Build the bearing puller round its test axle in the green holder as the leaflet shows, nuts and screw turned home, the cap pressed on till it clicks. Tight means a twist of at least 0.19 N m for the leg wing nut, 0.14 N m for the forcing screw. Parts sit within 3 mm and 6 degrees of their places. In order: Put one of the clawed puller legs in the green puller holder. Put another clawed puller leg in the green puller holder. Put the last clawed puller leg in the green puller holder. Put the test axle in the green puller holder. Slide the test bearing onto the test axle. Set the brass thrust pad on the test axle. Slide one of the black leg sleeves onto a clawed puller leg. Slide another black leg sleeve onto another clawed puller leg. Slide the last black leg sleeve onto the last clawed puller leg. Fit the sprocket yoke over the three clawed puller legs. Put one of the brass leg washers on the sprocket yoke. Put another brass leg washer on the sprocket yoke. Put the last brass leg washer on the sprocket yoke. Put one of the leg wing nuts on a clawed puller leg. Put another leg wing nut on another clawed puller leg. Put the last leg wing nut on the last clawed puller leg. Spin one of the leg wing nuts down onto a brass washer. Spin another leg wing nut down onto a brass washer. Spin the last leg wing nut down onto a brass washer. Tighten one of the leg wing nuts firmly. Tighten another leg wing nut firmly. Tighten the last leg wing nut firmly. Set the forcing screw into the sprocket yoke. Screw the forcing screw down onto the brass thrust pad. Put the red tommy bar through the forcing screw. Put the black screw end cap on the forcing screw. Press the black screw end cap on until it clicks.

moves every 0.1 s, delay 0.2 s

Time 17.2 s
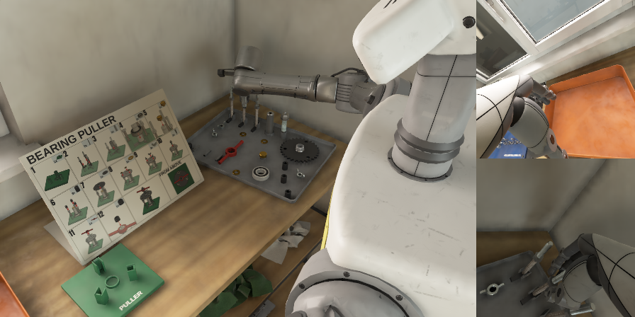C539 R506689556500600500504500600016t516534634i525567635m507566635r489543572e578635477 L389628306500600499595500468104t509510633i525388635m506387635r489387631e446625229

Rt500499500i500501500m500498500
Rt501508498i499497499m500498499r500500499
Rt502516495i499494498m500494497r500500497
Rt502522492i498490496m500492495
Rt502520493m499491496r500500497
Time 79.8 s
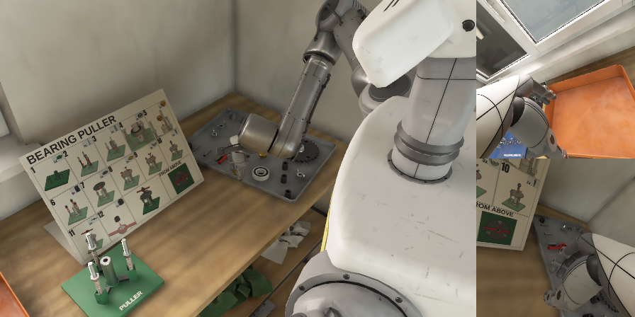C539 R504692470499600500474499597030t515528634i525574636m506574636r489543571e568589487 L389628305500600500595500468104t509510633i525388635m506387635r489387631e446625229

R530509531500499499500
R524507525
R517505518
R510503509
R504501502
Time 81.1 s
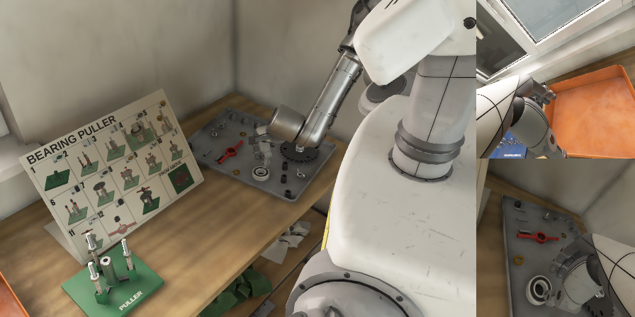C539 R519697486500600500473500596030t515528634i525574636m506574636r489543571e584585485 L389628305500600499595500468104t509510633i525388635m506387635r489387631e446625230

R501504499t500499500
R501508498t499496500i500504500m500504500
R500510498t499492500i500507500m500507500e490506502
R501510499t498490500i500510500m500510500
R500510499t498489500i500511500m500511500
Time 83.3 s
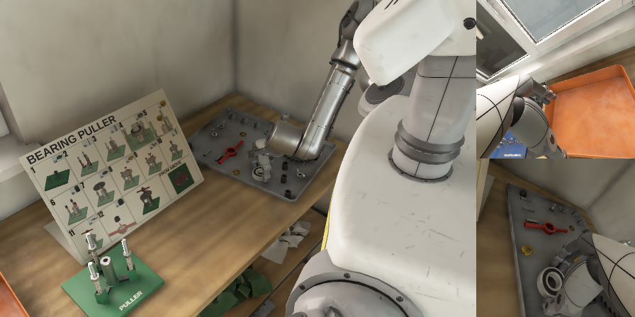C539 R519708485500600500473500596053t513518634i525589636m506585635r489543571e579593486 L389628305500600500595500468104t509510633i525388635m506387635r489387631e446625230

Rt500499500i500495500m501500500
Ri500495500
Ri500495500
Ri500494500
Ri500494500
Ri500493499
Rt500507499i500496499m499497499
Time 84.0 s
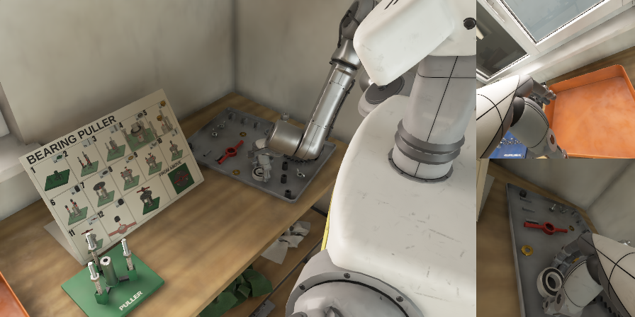C539 R518708485500600500473500596049t513517634i526582636m507583635r489543571e579593486 L389628305500600499595500468104t509510633i525388635m506387635r489387631e446625230

Rt501515498i499494499m499493499r500500497
Rt502521496i499492498m499491498
Rt501519496i499491498r500500497
R501499500t501519497i499489498m500491498r500500497
R500493500t501518497r500500497
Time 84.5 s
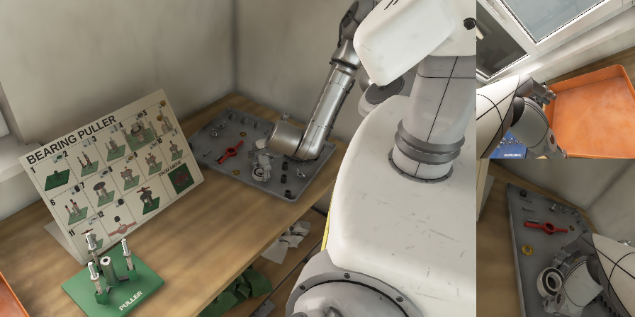C539 R519709485500600500473500596044t514520634i526581635m506581635r489543568e579593486 L389628305500600499595500468104t509510633i525388635m506387635r489387631e446625230

R499486498t501518497r500500497
R494477492t501519496r500501497
R486472484t501519496r500501497e494489500
R476474473t501519496r500501497e480494502
R468478465t501519496
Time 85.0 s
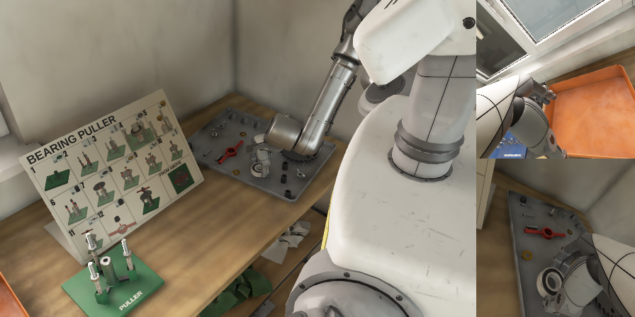C539 R515700482499600500473500596044t514520634i526580635m506580635r489544563e579588486 L389628305500600499595500468104t509510633i525388635m506387635r489387631e446625230

R465482462t501519496r500501498
R464485460t501519496
R464486460t501519496r499502499e450508497
R464486460t501519496e446506495
R463485460t501519496e446507492
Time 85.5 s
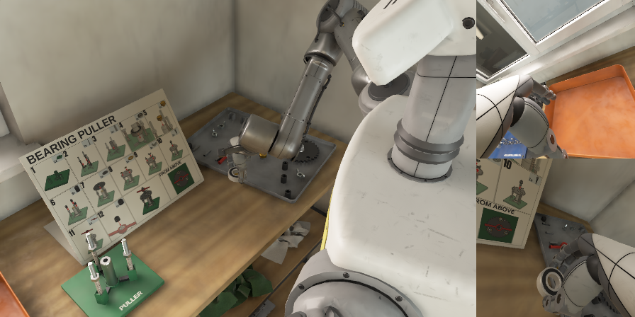C539 R497691461500600500473500596044t514520634i526580635m506580635r489546560e559592486 L389628305500600499595500468104t509510633i525388635m506387635r489387631e446625230

R464485460t501519496i498489498e447507488
R465485460t500519496e448503485
R465485460t500519496
R464485461t500519496
R464485461t500519496e452500476
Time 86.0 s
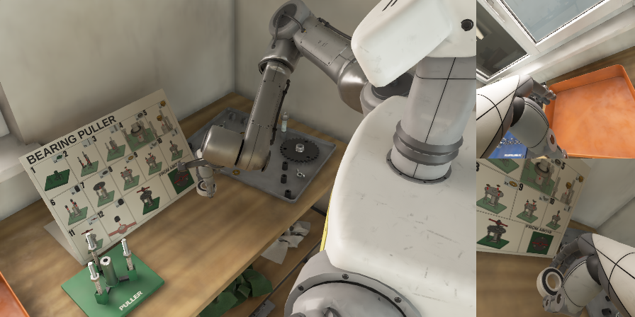C539 R477683439500600500473500596044t514520634i526580635m506580635r488547560e531595479 L389628305500600499595500468104t509510633i525388635m506387635r489387631e446625230

R465485461500499500500t500519496e452498472
R465485461t500519496e456498471
R465485461t500519496e459500469
R465485462t500519496e462498468
R465485461t500519496e464497466
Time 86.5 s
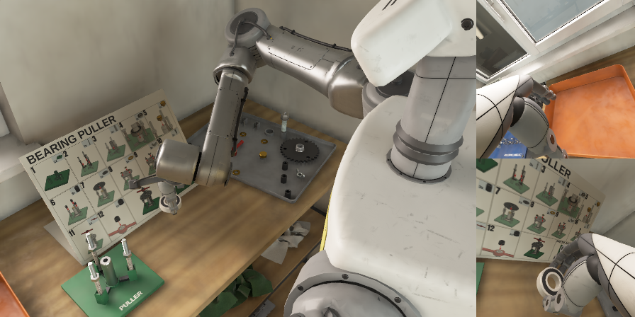C539 R456676418500600500473500596044t514520634i526580635m506580635r488547560e506594464 L389628305500600499595499468104t509510633i525388635m506387635r489387631e446625229

R465485461t500519496e466498464
R465485462t500519496e469497463
R466488462t500519496e470498461
R467495463t500519496e474502460
R471504467t500519496e479509464
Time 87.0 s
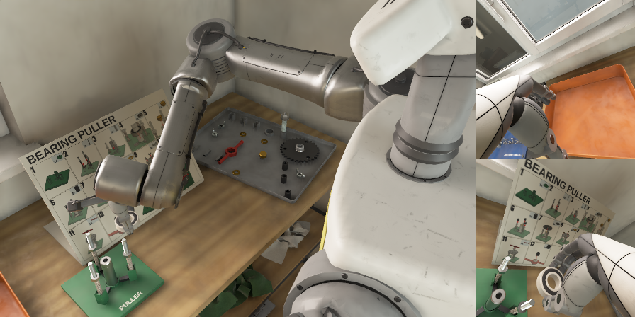C539 R436669396500600500473500596044t514520634i526580635m506580635r488547560e487592444 L389628305500600500595500468104t509510633i525388635m506387635r489387631e446625229

R483517481t500519496e487516475
R495530494t500519496e495521488
R500526501t500519496
R503519502t500519496m501492497
R503509502t499519496
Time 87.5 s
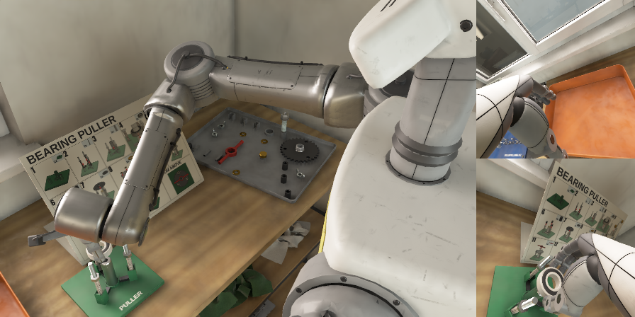C539 R427679386501600500473500596044t514520634i526580635m506580635r488547560e481600432 L389628305500600500595500468104t509510633i525388635m506387635r489387631e446625230

Rt499519496
Rt499519496m500492498
Rt499519496
Rt499519496
Rt499519496
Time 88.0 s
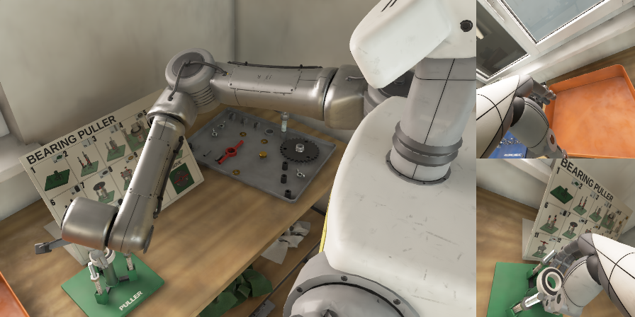C539 R428681387500600500472500596044t514520634i526580635m507580635r488547560e481602432 L389628305500600500595500468104t509510633i525388635m506387635r489387631e446625229

Rt499519496
R502498502t499519496
Rt499519496
Rt499519496
Rt499519496
Rt499519496
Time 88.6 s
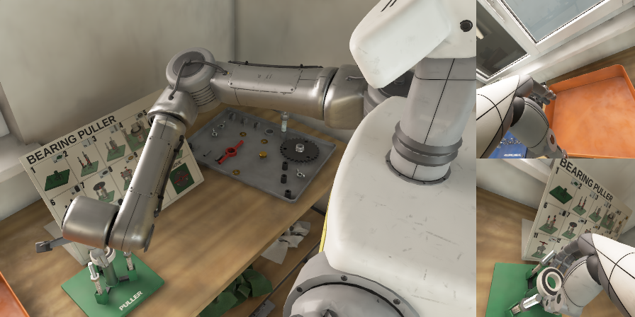C539 R428681387500600500472500596044t514520634i526580635m507580635r488547560e482601432 L389628305500600500595500468104t509510633i525388635m506387635r489387631e446625230

R502500500t499519496
R502501500500499500500t499519496
R502502500500498500500t499519496
R502503500t499519496
R502503500500499500500t499519496
R502503500500498500500t499519496
R502503500t499519496
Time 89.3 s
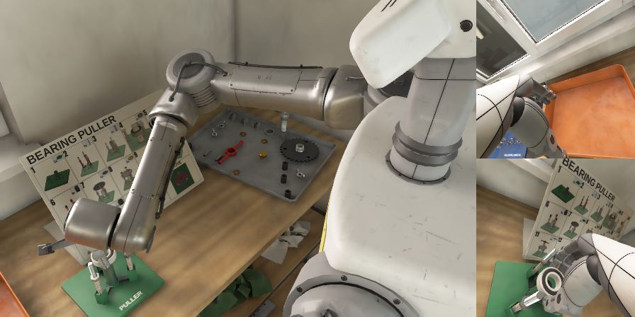C539 R428683387500600500471500596044t514520634i526580635m507580635r488547560e482603432 L389628305500600500595500468104t509510633i525388635m506387635r489387631e446625230

R501504501t499519496
R501504501t499519496
R502504501t499519496
R502505500t499519496
R502505500t499519496
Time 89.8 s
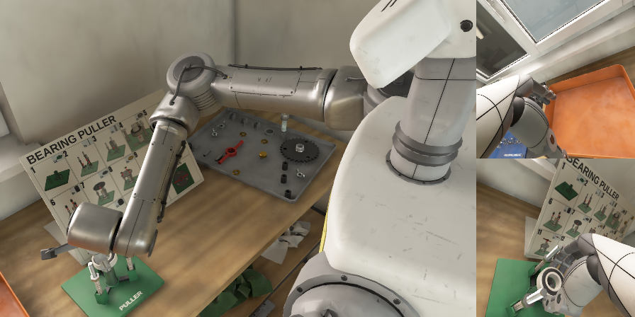C539 R428685387500600500469500595044t514520634i526580635m507580635r488547560e482604432 L389628305500600500595500468104t509510633i525388635m506387635r489387631e446625230

R501504500t499519496
R501504501t499519496
R501504501t499519496
R501504500t499519496
R501504500t499519496
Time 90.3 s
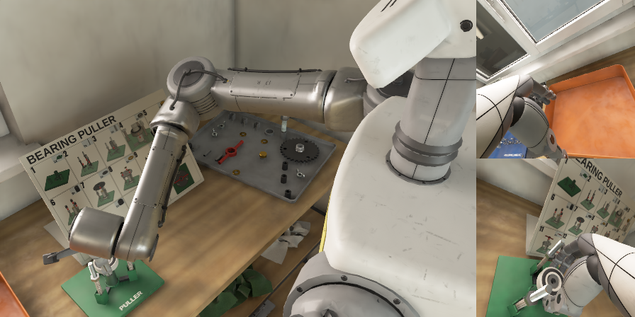C539 R428689387500600500469500595044t514520634i526580635m507580635r488547560e482607432 L389628305500600500595500468104t509510633i525388635m506387635r489387631e446625230

R502505500t499519496
R502505500t499519496
R501505500t499519496e499501497
R501505501t498519496
R501504501t498519496
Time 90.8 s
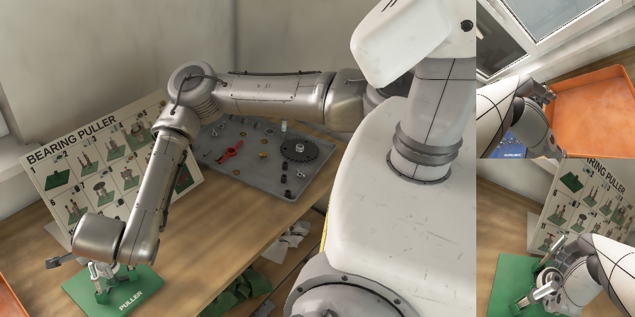C539 R428692387500600500469500595044t514520634i526580635m507580635r488547560e482608431 L389628305500600500595500468104t509510633i525388635m506387635r489387631e446625230

R501504500t498519496
R501505500t498519496
R501505501t498519496
R501504501t498519496
R501504500t498519496
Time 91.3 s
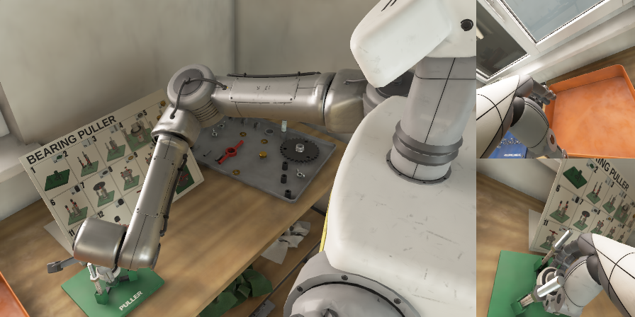C539 R428695387500600500469500595044t514520634i526580635m507580635r488547560e482610430 L389628305500600500595500468104t509510633i525388635m506387635r489387631e446625230

R501505500t498519496
R501505500t498519496
R501505500t498519496
R501505500t498519496
R501505500t498519496
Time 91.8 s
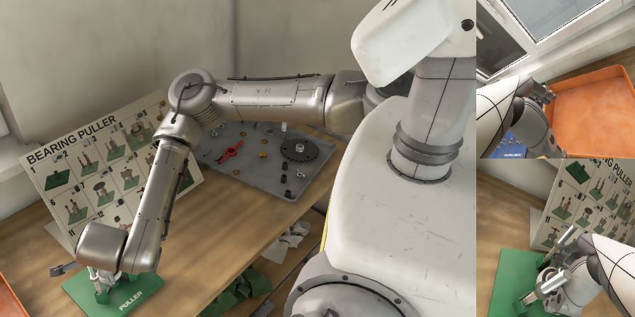C539 R428698387500600500470500595044t514520634i526580635m507580635r488547560e482612430 L389628305500600500595500468104t509510633i525388635m506387635r489387631e446625230

R501504500t498519496
Rt498519496i498490498
Rt498519496
Rt498519496
Rt498519496
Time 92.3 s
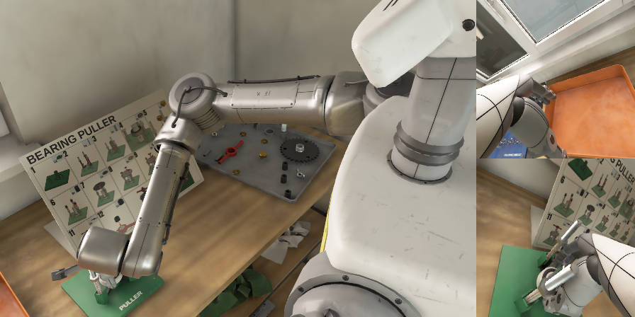C539 R428700387499600500470500595044t514520634i526580635m507580635r488547560e482614429 L389628305500600500595500468104t509510633i525388635m506387635r489387631e446625230

R501499501500500500500t498519496m501491497
Rt498519496
Rt497519496i499490499
Rt497519496m501492498
R501499500500500500500t497519496
R501499500t497519496m500492498
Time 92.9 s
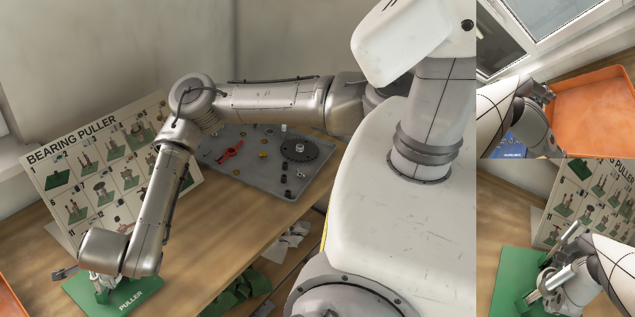C539 R428700387499600500470499595044t513520634i526580636m507580634r488547560e482614429 L389628305500600500595500468104t509510633i525388635m506387635r489387631e446625230

Rt497519496
Rt497519496
Rt498515497i499493498m500494498
Rt499505500i500497500m500498500
Rt500499500i500501500m500501500
hold
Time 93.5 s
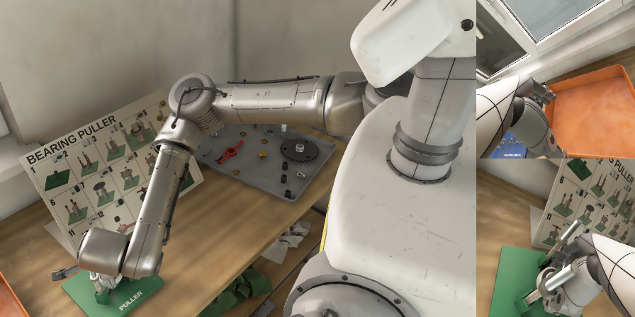C539 R428700387499600501470499595044t513519634i526580636m507580635r488547560e482614429 L389628305500600500595500468104t509510633i525388635m506387635r489387631e446625230

Ri500501500m500501500
Rt500500499i500502500m500501500
Rt500498500i500504500m500503500
Rt499496500i500509500m500505500r500499503
Rm500504500r501497507
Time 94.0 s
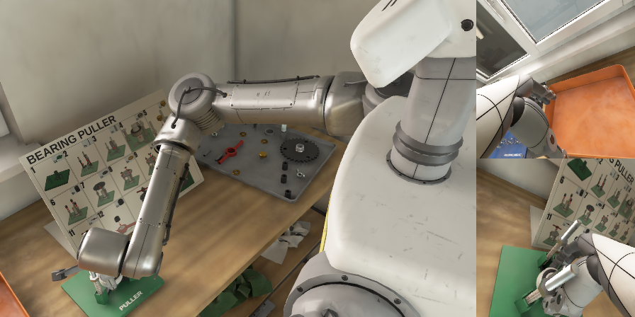C539 R428700387499600501470499595048t513517634i526581636m507582635r488547560e482614429 L389628305500600500595500468104t509510633i525388635m506387635r489387631e446625230

Rt500498500i501509499m500502500r501497507
R501498502i501509499r500498507
R500489502499499499500t500501500
R500477502i501508500r500500503
R500463501i502506500
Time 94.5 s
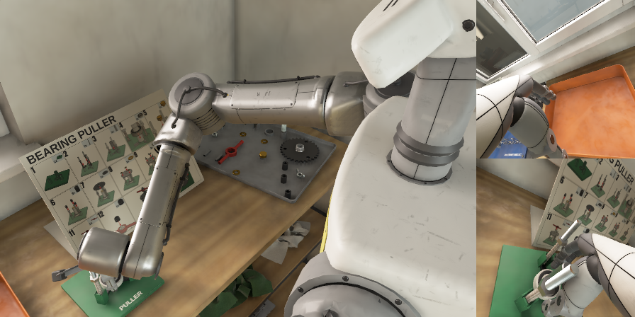C539 R429699387499600500470500595056t513514634i525586635m507587635r489543569e482612430 L389628305500600500595500468104t509510633i525388635m506387635r489387631e446625230

R501453500i501500500e497471505
R502447500i500496500e498466506
R504448503i499494501e500468507
R513460515e507475517
R523476529e516483530
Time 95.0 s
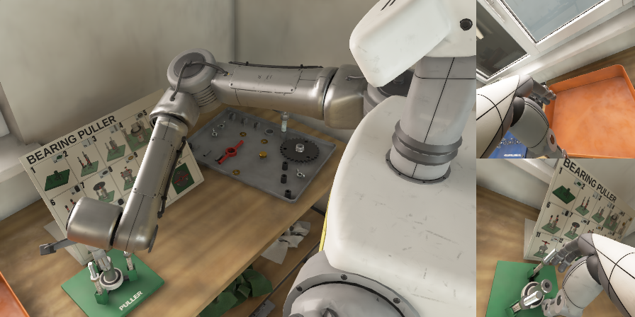C539 R428676387499600500469500595057t513514634i526590635m507587635r489544571e482597435 L389628305500600500595500468104t509510633i525388635m506387635r489387631e446625229

R530493538e523493536
R533504542e526498537
R535509542
R535510541
R534510541
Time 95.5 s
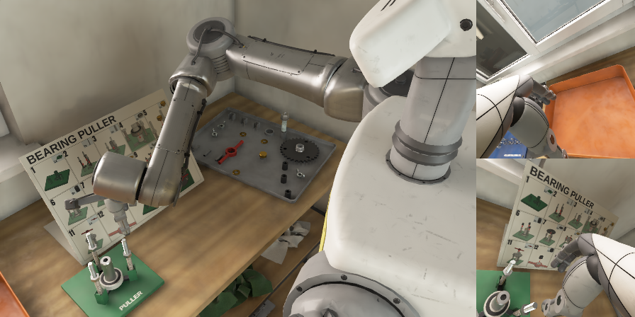C539 R442670404499600499469500595056t513514634i525587636m507587635r489544571e496592455 L389628305500600500595500468104t509510633i525388635m506387635r489387631e446625230

R533511542e537501532
R533511542e537498529
R534510542e540498528
R534510541e543500526
R534510541e545499524
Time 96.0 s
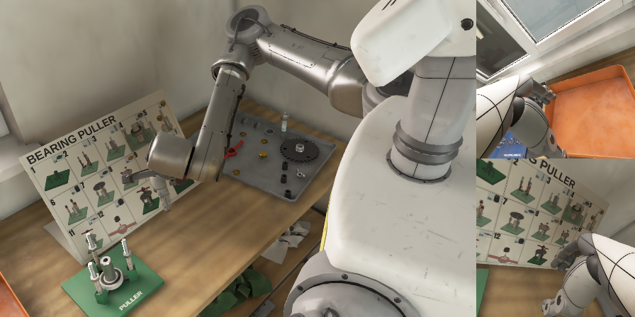C539 R460675427500600500469500595056t513514634i525587636m507587635r489544571e517592472 L389628305500600500595500468104t509510633i525388635m506387635r489387631e446625229

R534511541e546498521
R533511541e546496518
R533510541e547495515
R533510541e547494512
R534510541
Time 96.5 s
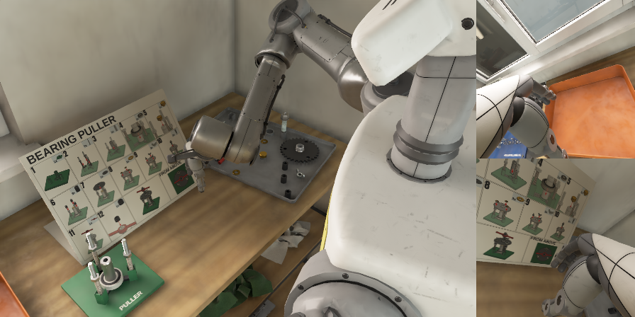C539 R478682450500600499469501595056t513514634i525587636m507587635r489544571e543591484 L389628305500600500595500468104t509510633i525388635m506387635r489387631e446625229

R533510541
R534510541
R534510541e541490501
R533510541e537490499
R533510540e532491497
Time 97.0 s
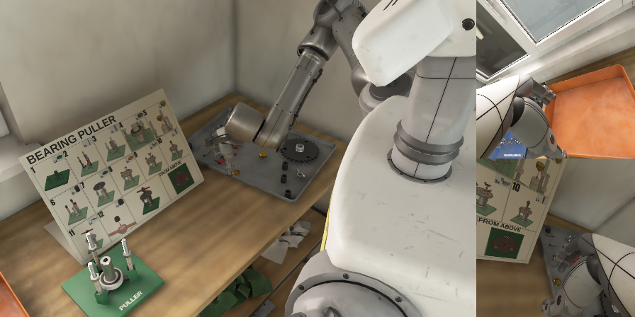C539 R496688473500600499469501595056t513514634i525587636m507587635r489544571e569587487 L389628305500600500595500468104t509510633i525388635m506387635r489387631e446625229

R533510540
R532509540
R531508537
R528508533
R522506526
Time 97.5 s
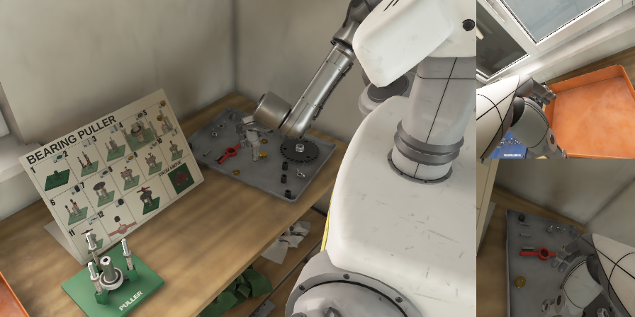C539 R513694496500600499469501595056t513514634i525587636m507587635r489544571e586582484 L389628305500600500595500468104t509510633i525388635m506387635r489387631e446625230

R515503518
R508501509
hold
hold
hold
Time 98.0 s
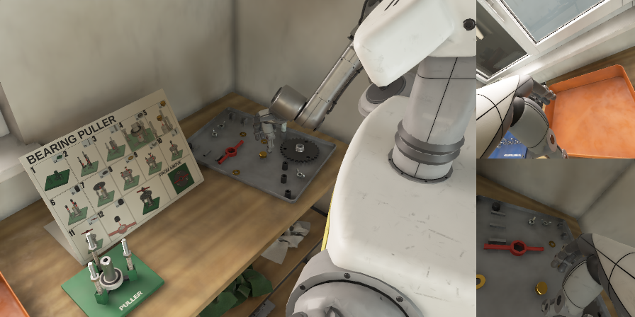C539 R521696506500600499469501595056t513514634i525587636m507587635r489544571e591581483 L389628305500600499595500468104t509510633i525388635m506387635r489387631e446625230

R501499499
hold
R500499498
hold
R500499498
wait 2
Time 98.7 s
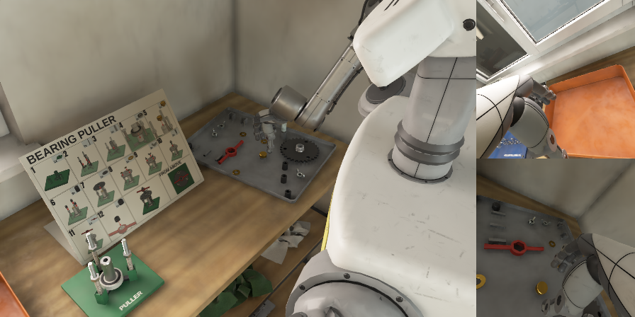C539 R521696506500600500469500595056t513514634i525587636m507587635r489544571e591581483 L389628305500600499595500468104t509510633i525388635m506387635r489387631e446625230

R501507499500504500500t500501500i500498499m500499500
R501515500500508500500t501505500i500495499m500495500
R500519501501506500500t501508500i500495500m500492500
R500519500501503500500t501504500i500496500m500496500e485514504
R501515499t501503500i500496500m500496500e487510503
R501510499t500503500i500496500m500497500
